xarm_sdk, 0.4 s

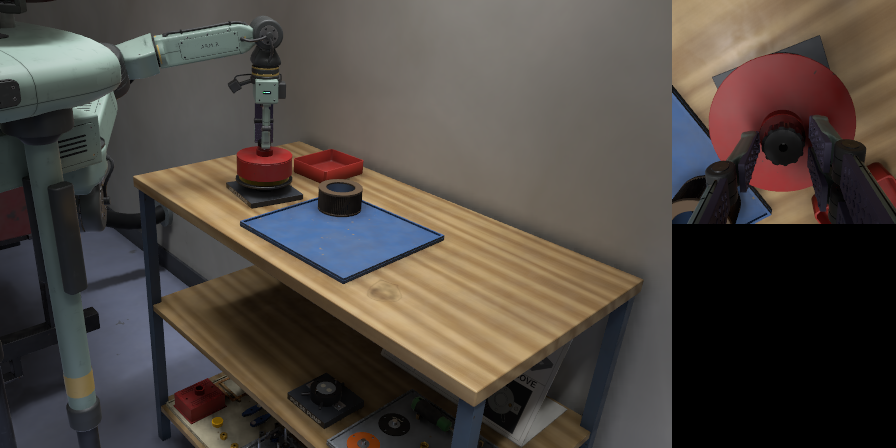R 769 2 145, 0 1 -100, 72 69 0, 38. Base. Camera -409 -930 607, 78 47 -41, 54 -84 5
arm.set_servo_cartesian([769.0, 2.3, 144.8, 179.7, -0.2, 133.8])
arm.set_gripper_position(270)
base.move(0.0, 0.0, 0.0)

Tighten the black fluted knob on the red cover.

arm.set_servo_cartesian([768.3, 2.2, 144.7, 179.9, 0.1, 190.5])
